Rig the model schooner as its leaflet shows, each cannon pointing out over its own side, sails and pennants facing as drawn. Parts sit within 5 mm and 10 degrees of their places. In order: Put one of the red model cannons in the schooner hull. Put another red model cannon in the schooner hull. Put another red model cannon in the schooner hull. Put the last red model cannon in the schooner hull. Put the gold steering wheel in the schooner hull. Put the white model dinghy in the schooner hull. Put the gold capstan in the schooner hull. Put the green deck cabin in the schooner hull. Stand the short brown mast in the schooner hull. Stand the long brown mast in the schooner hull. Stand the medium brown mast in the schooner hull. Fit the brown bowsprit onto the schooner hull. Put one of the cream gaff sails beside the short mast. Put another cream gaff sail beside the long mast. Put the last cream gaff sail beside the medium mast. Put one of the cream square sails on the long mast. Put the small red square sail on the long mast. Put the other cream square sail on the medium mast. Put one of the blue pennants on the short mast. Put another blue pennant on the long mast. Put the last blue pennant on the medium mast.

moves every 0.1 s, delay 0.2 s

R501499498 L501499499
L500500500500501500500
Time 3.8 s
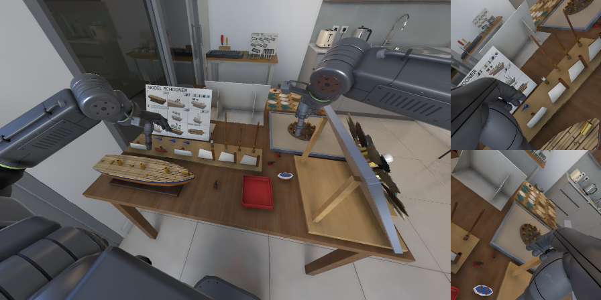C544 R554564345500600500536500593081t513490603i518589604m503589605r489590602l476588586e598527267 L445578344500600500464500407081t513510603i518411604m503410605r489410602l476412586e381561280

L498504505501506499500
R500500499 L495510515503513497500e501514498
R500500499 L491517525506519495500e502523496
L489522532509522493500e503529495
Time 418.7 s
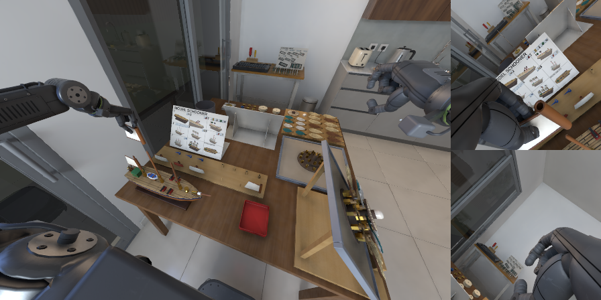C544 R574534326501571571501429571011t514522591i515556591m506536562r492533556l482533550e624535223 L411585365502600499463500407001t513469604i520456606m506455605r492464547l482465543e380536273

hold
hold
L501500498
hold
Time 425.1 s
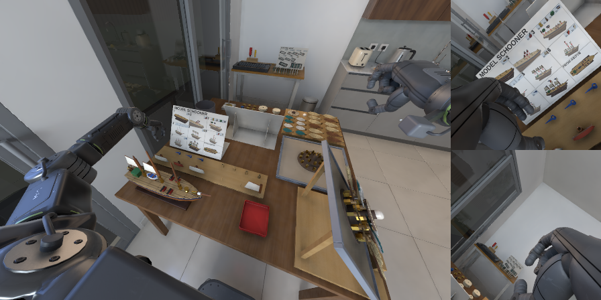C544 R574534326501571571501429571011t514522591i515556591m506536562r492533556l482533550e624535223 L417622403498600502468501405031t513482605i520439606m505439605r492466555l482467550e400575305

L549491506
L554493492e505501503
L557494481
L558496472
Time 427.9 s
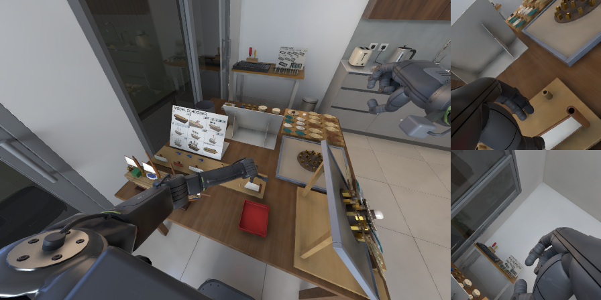C544 R574534325501571571501429571011t514522591i515556591m506536562r492533556l482533550e623535223 L534662364503600498464499407031t513482605i520439606m505439605r492466555l482467550e456603310

L498500500
hold
hold
hold
hold
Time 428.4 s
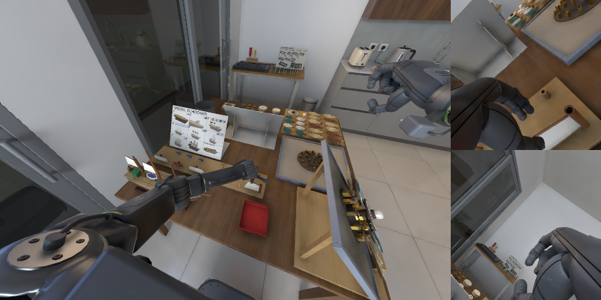C544 R574534325501571571501429571011t514522591i515556591m506536562r492533556l482533550e623535223 L535663365504600499464500407031t513482605i520439606m505439605r492466555l482467550e458604309

L497499501
hold
hold
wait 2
L505505497
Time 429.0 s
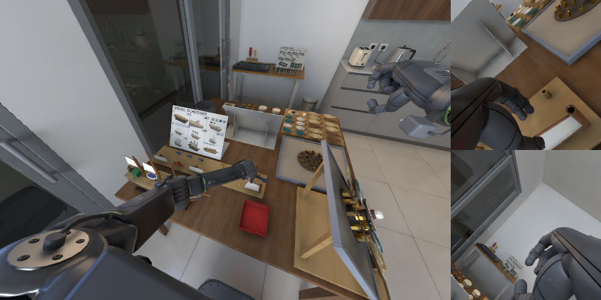C544 R574534325501571571501429571011t514522591i515556591m506536562r492533556l482533550e623535223 L534663365504600499464500407031t513482605i520439606m505439605r492466555l482467550e458604309

L511512496499500500500
L514518495
L513521495
L508521495
L503520497
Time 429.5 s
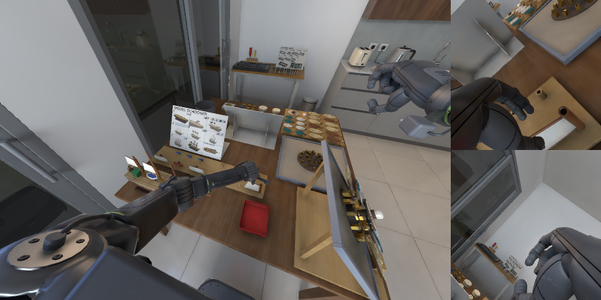C544 R574534325501571571501429571011t514522591i515556591m506536562r492533556l482533550e623535223 L537667365503600498464499407031t513482605i520439606m505439605r492466555l482467550e462604308

L500518498
L498516499
L498511499
hold
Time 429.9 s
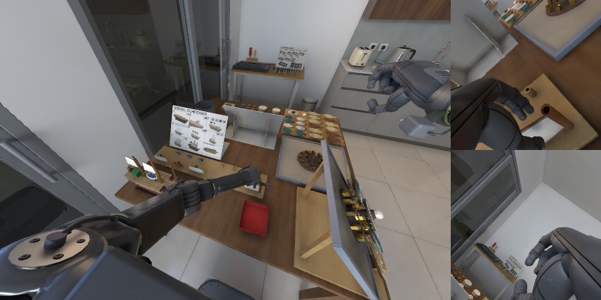C544 R574534325501571571501429571011t514522591i515556591m506536562r492533556l482533550e623535223 L539674364503600498464499407031t513482605i520439606m505439605r492466555l482467550e468605306

hold
hold
hold
Lt500494500i500507500m500505500
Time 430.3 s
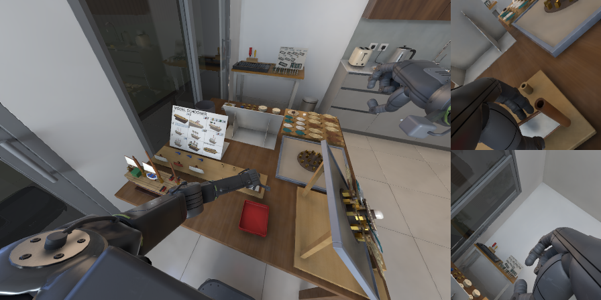C544 R574534325501571571501429571011t514522591i515556591m506536562r492533556l482533550e623535223 L539677364503600498464499407031t513482605i520439606m505439605r492466555l482467550e469606305

hold
L499499499t499494500i500508500m500506500
Lt499495500i500507500m500506500
Lt500495500i500507500m500506500
Lt500494500i500508500m500506500
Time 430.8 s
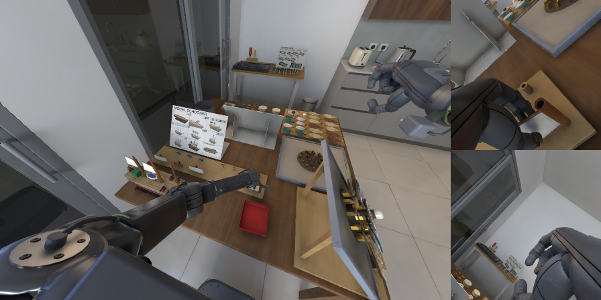C544 R574534325501571571501429571011t514522591i515556591m506536562r492533556l482533550e623535223 L539677364503600498464499407018t513476605i520447606m505445606r492466555l482467550e469606305

Lt500494499i500508499m500506499
Lt500494500m500506500
Lt500499500m500505500
Lt500498499m500501500
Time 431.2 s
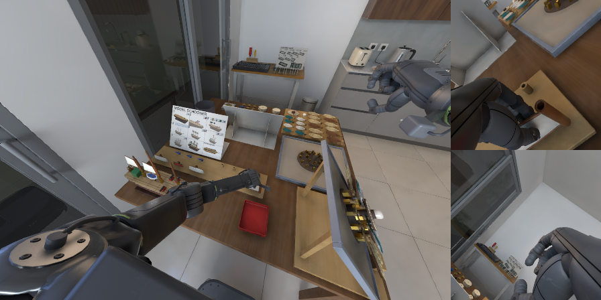C544 R574534325501571571501429571011t514522591i515556591m506536562r492533556l482533550e623535223 L539677364503600498464499407005t513471605i520454606m505452605r492466555l482467550e469606305

Lt501491497i498506498m500502498l500500499
Lt501485495i498508497m499504497r500500498l500500498
Lt502483493i497509496m499506496l501500498
Lt502484494r500500497l501500498
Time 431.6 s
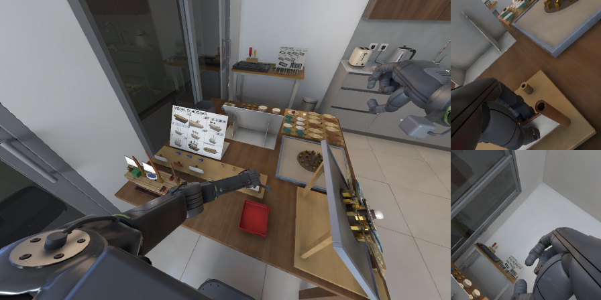C544 R574534325501571571501429571011t514522591i515556591m506536562r492533556l482533550e623535223 L539677364503600498464499407003t513470605i521456606m505455605r492466555l482467550e469606305

Ll501500498
Lm500506497r500500498l500500498
Lr500500498l500500498
hold
Lr500500498l500500498
hold
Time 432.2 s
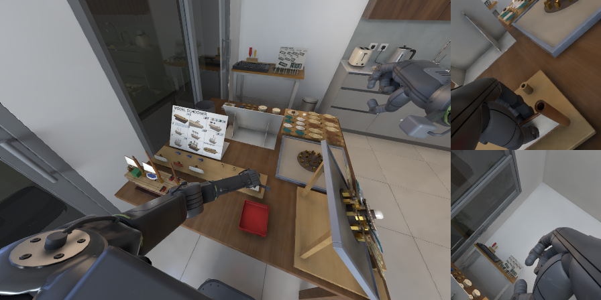C544 R574534325501571571501429571011t514522591i515556591m506536562r492533556l482533550e623535223 L539677364503600498464499407001t512469604i520456606m505455605r492466550l482467545e469606305

L498498499r499499498l500499498
L498490499
L498481499
L498472495500501500500
L497467489500502500500t501485494r500499499l500499499e478496509
L493462476500504500500e468498509
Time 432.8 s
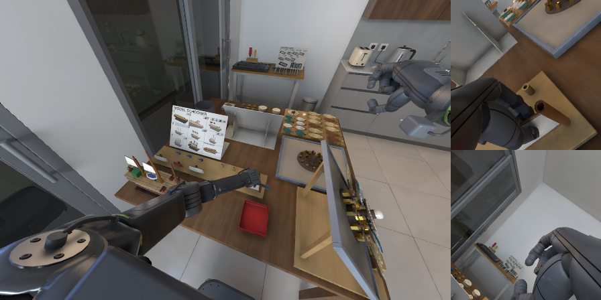C544 R574534325501571571501429571011t514522591i515556591m506536562r492533556l482533550e623535223 L539674364503600498464499407001t512469604i520456606m505455605r491466548l482466543e467606305

L491457465500505500500e463498507
L489455455500507500500
L489455451500508500500
L489456449499509501500
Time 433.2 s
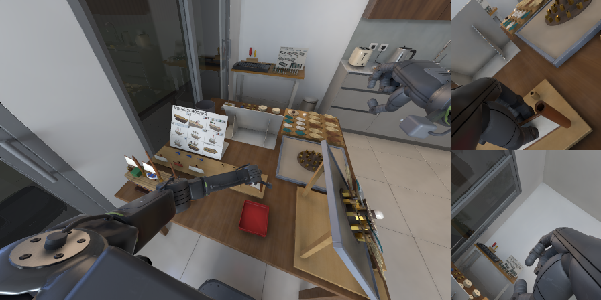C544 R574534325501571571501429571011t514522591i515556591m506536562r492533556l482533550e623535223 L538664359503600498462500408001t512469604i520456606m505455605r492465547l482465542e457605308

L490457448499510501500
L491458447499511501500e481489508
L493459446499511501500e485478516
L494460445500512501500e490461528
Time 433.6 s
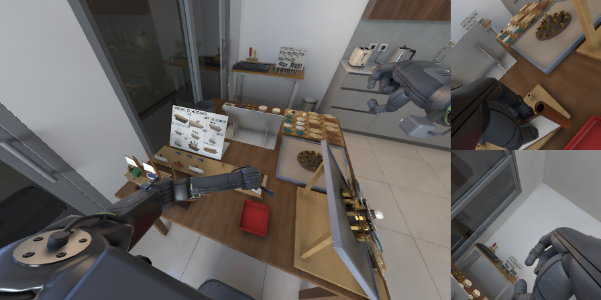C544 R574534325501571571501429571011t514522591i515556591m506536562r492533556l482533550e623535223 L535647341503600499452501412001t512469604i520456606m505454605r492465547l482465542e446605309

L494461445500512501500e496444536
L495461445499514501500e504435537
L497460447499515501500e513431533
L501457452499517502500t503485495i498508497r500499499e520431527
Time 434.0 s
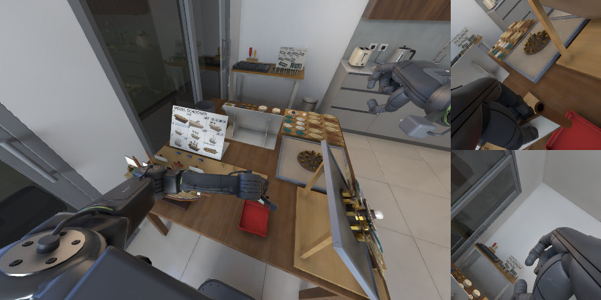C544 R574534326501571571501429571011t514522591i515556591m506536562r492533556l482533550e623535223 L533633323503600500441502420001t511469604i520456606m505454605r492465547l482465542e442594316

L506454458499518502500e524430521
L512453468499519502500e525426515
Re500500501 L517452477500519502500e524421508
L521449487500519501500e519425502
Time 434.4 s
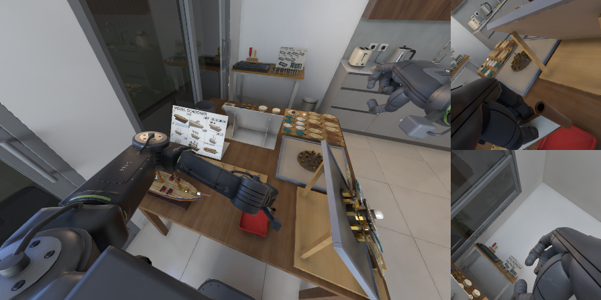C544 R574534326501571571501429571011t514522591i515556591m506536562r492533556l482533550e623535223 L533619306502600500427501432001t512469604i520456606m505454605r492464547l482465542e448572326

L524448495500518501500e513440498
L522453500500515500500e508459496
L517463501500511500500e506473496
L510477500500507500500e503486498
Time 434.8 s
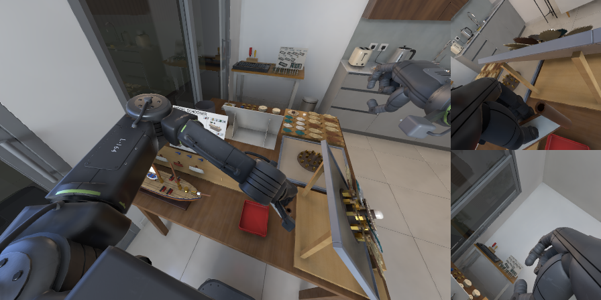C544 R574534326501571571501429571011t514522591i515556591m506536562r492533556l482533550e623535223 L540602301500600500413500450001t512469604i520456606m505454605r492464547l482465542e455547328

L504489500
hold
hold
hold
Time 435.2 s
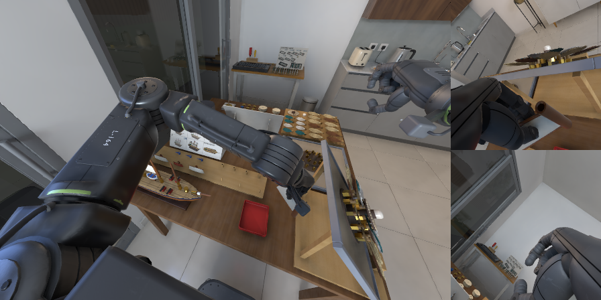C544 R574534325501571571501429571011t514522591i515556591m506536562r492533556l482533550e623535223 L545593301500600500409500459001t512469604i520456606m505454605r492464547l482465542e456540327

hold
hold
L499500499
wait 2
L498500499 B501501503
B503505510
B507510521
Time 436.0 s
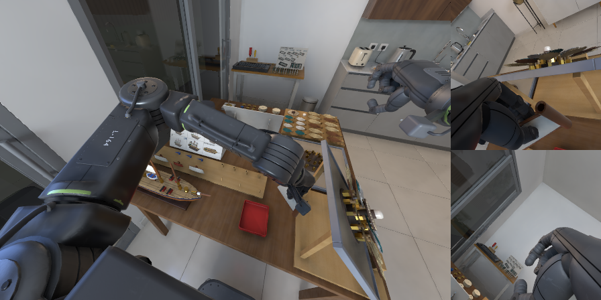C544 R574534325501571571501429571011t514522591i515556591m506536562r492533556l482533550e623535223 L545593301500600500409500459001t512469604i520456606m505454605r492464547l482465542e457540327

B511515533
Lt504485494m499507496 B514521544
B516526553
B518529561
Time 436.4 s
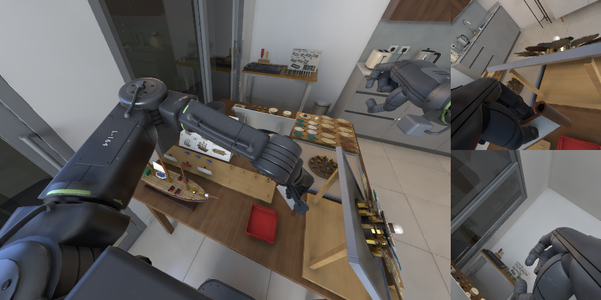C544 R573534326501571571501429571011t514522591i515556591m506536562r492533556l482533550e623535222 L544593302500600500409500459001t512469604i520456606m505454605r492464547l482465542e458541328

B520532567
B521534572
B522536576
B522537578
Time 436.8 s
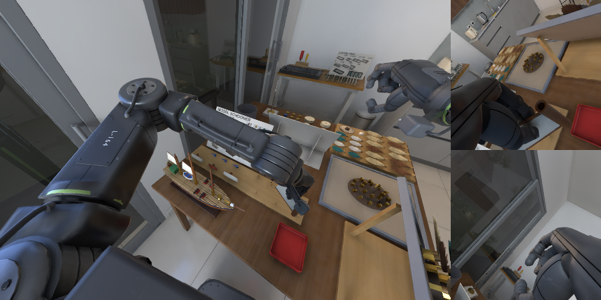C544 R573534326501571571501429571011t514522591i515556591m506536562r492533556l482533550e624535218 L544593301500600500409500459001t512469604i520456606m505455604r492464547l482465542e460540326

B523537577
B522536575
B521534572
B520532567
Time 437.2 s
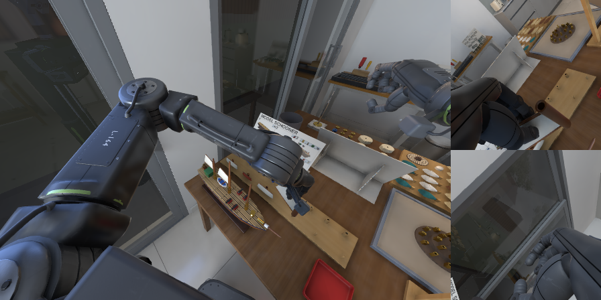C544 R573534325501571571501429571011t514522591i515556591m506536562r492533556l482533550e624535217 L545593301500600500409500459001t512469604i520456606m505455604r492464547l482465542e460540325

B518528559
B515524551
B512520542
B510515531
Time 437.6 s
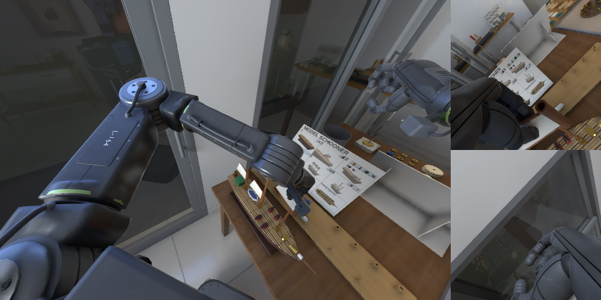C544 R574534325501571571501429571011t514522591i515556591m506536562r492533556l482533550e625535218 L545593301500600500409500459001t512469604i520456606m505455604r492464547l482465542e460540325

B506509519
B503504509
hold
Lt502485495m500506498
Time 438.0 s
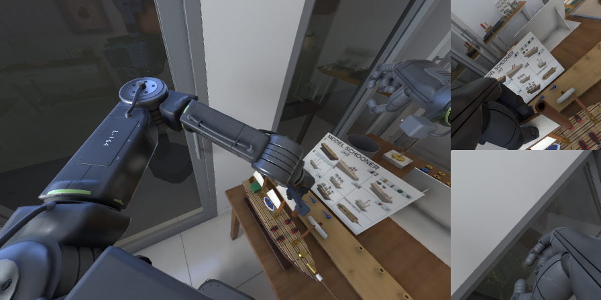C544 R574534325501571571501429571011t514522591i515556591m506536562r492533556l482533550e624535221 L545593300500600500409500459001t512469604i520456606m505455604r492464547l482465542e458540326

hold
hold
hold
hold
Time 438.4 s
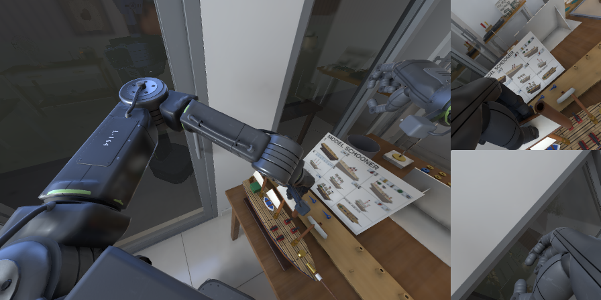C544 R574534325501571571501429571011t514522591i515556591m506536562r492533556l482533550e623535224 L545593301500600500409500459001t512469604i520456606m505454605r492464547l482465542e456540327

hold
hold
L508502497m499507496
L517504496
